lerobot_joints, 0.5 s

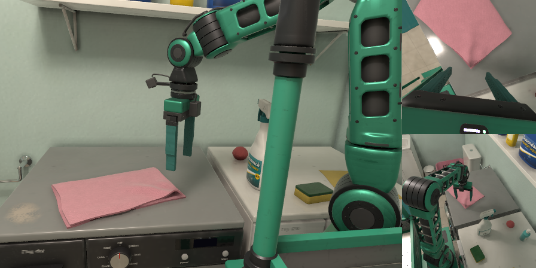R joints -48 4 7 117 2 59 -8, 525 295 974, 0 0 -100, 87 -50 0, 104. Camera -219 408 1266, 94 -21 -28, -20 -98 7
{"j1.pos": -47.8, "j2.pos": 3.9, "j3.pos": 6.6, "j4.pos": 116.8, "j5.pos": 2.3, "j6.pos": 58.7, "j7.pos": -7.7, "grip.pos": 82}

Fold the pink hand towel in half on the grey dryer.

{"j1.pos": -47.9, "j2.pos": 1.7, "j3.pos": 7.7, "j4.pos": 108.9, "j5.pos": 1.8, "j6.pos": 69.0, "j7.pos": -6.1, "grip.pos": 100}
